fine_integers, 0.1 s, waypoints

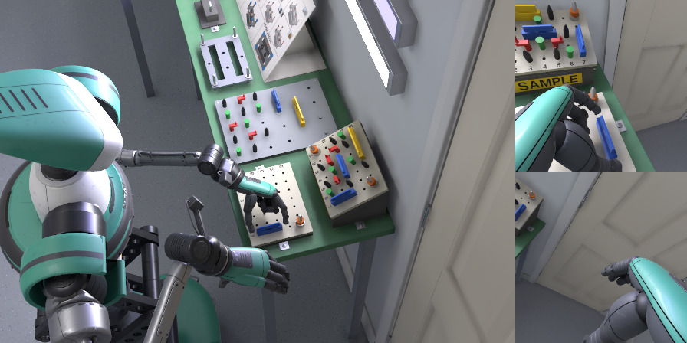R 350 -225 340, 0 0 -100, 100 0 0, 96, tips 15 -12 123, 21 106 124, 4 106 125, -13 107 122, -28 104 102. L 415 58 40, 8 -63 -77, -99 -11 -1, 49, tips 14 -3 124, 15 -90 126, 6 -44 65, -10 -42 57, -22 -41 52. Base. Camera 336 -831 1652, 4 55 -84, 99 -14 -4
35014,-22471,34047,22206,22207,10,9600,1495,-1199,12308,2111,10566,12423,395,10620,12530,-1255,10670,12162,-2815,10437,10222,41472,5807,3972,19363,-17362,7040,4904,1402,-301,12446,1471,-9040,12574,626,-4370,6528,-961,-4182,5741,-2202,-4071,5206,0,0,0

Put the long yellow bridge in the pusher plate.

35033,-22435,34048,22216,22215,-3,9600,1493,-1193,12310,2113,10562,12425,394,10616,12531,-1256,10666,12164,-2816,10434,10224,41584,5996,5691,19476,-17239,6916,5061,1413,-170,12442,1476,-9119,12571,626,-4244,7037,-972,-4099,5958,-2186,-4056,5478,-4,10,3
